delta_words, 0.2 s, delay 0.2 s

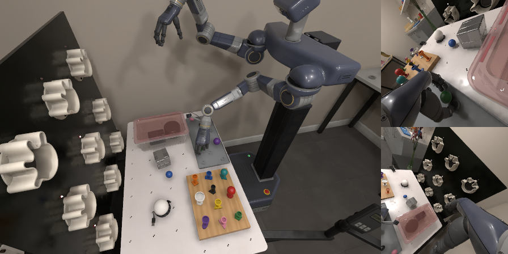R -101 311 897, 0 100 0, -75 0 -66, 96, tips 15 -12 123, 21 106 124, 4 106 125, -13 107 122, -28 104 102. L 29 857 680, 0 100 0, 26 0 96, 44, tips 15 -18 124, 24 -77 125, 6 -76 125, -10 -40 66, -22 -39 60. Base. Camera 881, -2 70 71, 100 3 0

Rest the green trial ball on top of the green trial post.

Rt500500500 L right 0 close 12t500495500i500509500m500508500r500500500l500500500 B500500500
